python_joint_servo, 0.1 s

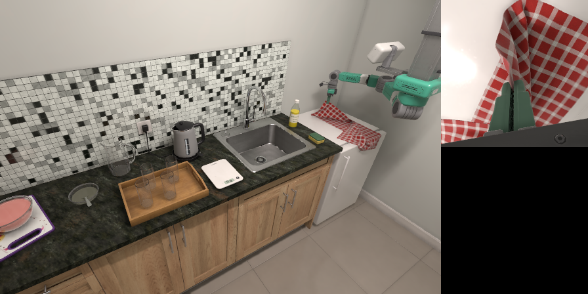R joints 46 94 -94 69 95 -87 -16, 605 -132 1011, 0 1 -100, 62 -79 -1, 2. Torso joints 153. Base. Camera -566 1566 1837, 72 -41 -57, -50 -87 -1
arm.servo_j([0.807, 1.637, -1.647, 1.203, 1.667, -1.520, -0.276])
arm.gripper.move(0.002)
torso.move(0.153)
base.move(0.000, 0.000, 0.000)

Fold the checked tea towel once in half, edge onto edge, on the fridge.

arm.servo_j([0.771, 1.644, -1.665, 1.029, 1.674, -1.501, -0.241])
arm.gripper.move(0.000)
torso.move(0.155)
